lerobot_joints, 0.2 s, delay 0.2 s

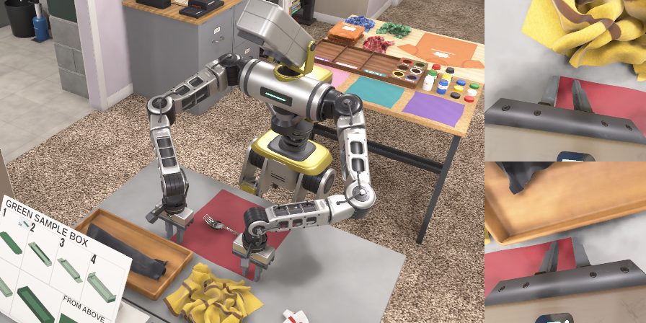R joints 77 17 -98 68 -98 75 -131, 515 -80 833, 0 -1 -100, 8 -100 1, 28. L joints 61 36 -73 83 67 -86 48, 493 194 833, 1 0 -100, 7 -100 0, 28. Torso joints 432. Base. Camera 1328 688 1952, -67 -44 -59, -58 81 5
{"right_j1.pos": 77.3, "right_j2.pos": 16.6, "right_j3.pos": -98.0, "right_j4.pos": 68.1, "right_j5.pos": -97.8, "right_j6.pos": 75.3, "right_j7.pos": -131.2, "right_grip.pos": 25, "left_j1.pos": 60.8, "left_j2.pos": 35.7, "left_j3.pos": -72.8, "left_j4.pos": 82.5, "left_j5.pos": 66.8, "left_j6.pos": -86.2, "left_j7.pos": 48.3, "left_grip.pos": 25, "t1.pos": 432.2, "forward.pos": 0.0, "left.pos": 0.0, "turn_left.pos": 0.0}

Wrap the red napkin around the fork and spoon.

{"right_j1.pos": 76.8, "right_j2.pos": 16.2, "right_j3.pos": -97.9, "right_j4.pos": 66.9, "right_j5.pos": -97.5, "right_j6.pos": 75.1, "right_j7.pos": -132.0, "right_grip.pos": 20, "left_j1.pos": 60.6, "left_j2.pos": 35.1, "left_j3.pos": -72.9, "left_j4.pos": 81.5, "left_j5.pos": 66.8, "left_j6.pos": -85.9, "left_j7.pos": 47.9, "left_grip.pos": 21, "t1.pos": 431.7, "forward.pos": -0.2, "left.pos": 0.0, "turn_left.pos": 0.0}
